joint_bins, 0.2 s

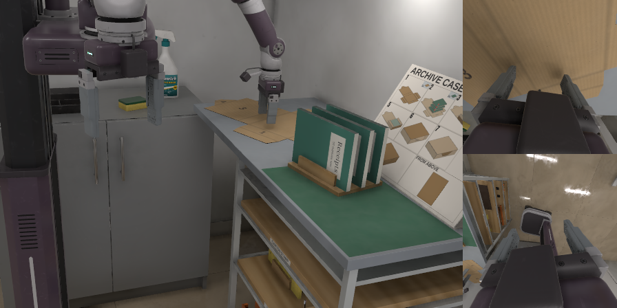R joints 88 12 22 121 1 25 -26, 71 -487 291, 1 0 -100, -89 -45 -1, 94. L joints 15 83 7 55 0 34 -15, 540 315 32, 0 0 -100, 0 -100 0, 94. Torso joints 905. Base. Camera 60 -1250 552, 21 90 -38, 98 -21 5

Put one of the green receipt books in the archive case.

129 128 128 128 128 128 127 255 128 127 129 129 128 127 128 255 128 128 128 128
